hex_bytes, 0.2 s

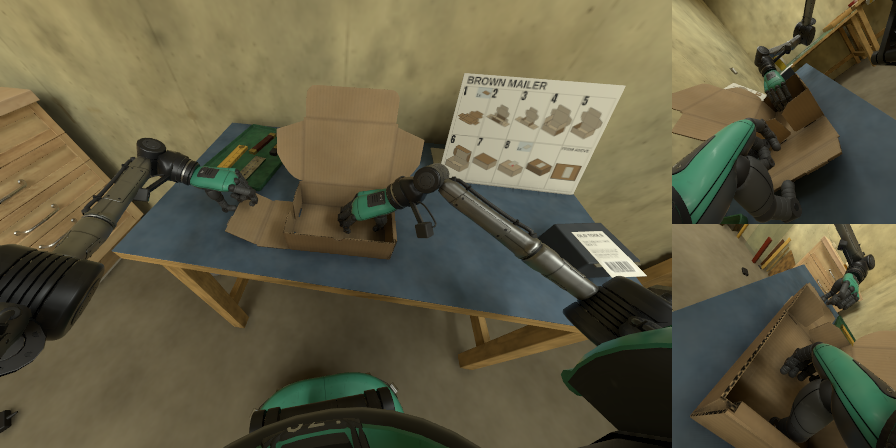R 78 461 361, -3 98 17, -100 -4 3, 60, tips 8 10 124, 20 82 125, 4 86 125, -12 88 121, -27 88 109. L -226 433 402, 41 91 -2, -91 41 6, 26, tips 16 -19 106, 16 -77 107, 6 -43 74, -10 -40 66, -22 -39 60. Base. Head -9 43. Camera 1277, 2 77 63, 100 -2 0

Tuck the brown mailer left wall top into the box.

80080080080080080057D8008008008008008008008008008008008008008008008056B17AD885803815C05800800800800800800800800800800800800800800800800800800800800
